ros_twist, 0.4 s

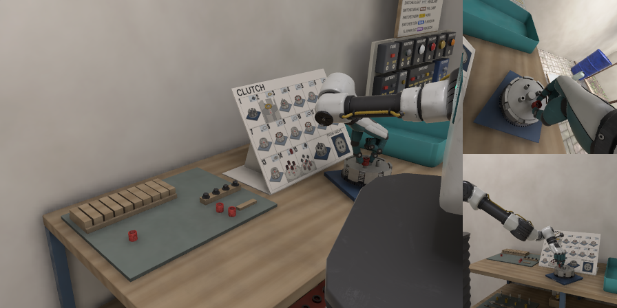R 230 -679 90, 1 -5 -100, -80 -60 2, 5, tips 15 33 124, 15 62 125, 7 45 63, -10 42 56, -22 42 51. Base. Camera 84 389 512, 42 -83 -37, -89 -46 -1

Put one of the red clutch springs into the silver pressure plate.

twist: {linear: {x: 0.001, y: -0.002, z: -0.018}, angular: {x: -0.02, y: -0.01, z: 0.00}}
gripper: {position: 0.000}
thumb: {thumb_x: 0.000, thumb_y: 0.000, thumb_z: 0.000}
index: {index_x: 0.001, index_y: -0.003, index_z: -0.001}
middle: {middle_x: 0.000, middle_y: 0.000, middle_z: 0.000}
ring: {ring_x: -0.002, ring_y: 0.002, ring_z: -0.002}
little: {little_x: 0.000, little_y: 0.000, little_z: 0.000}
cmd_vel: {linear: {x: 0.000, y: 0.000}, angular: {z: 0.000}}
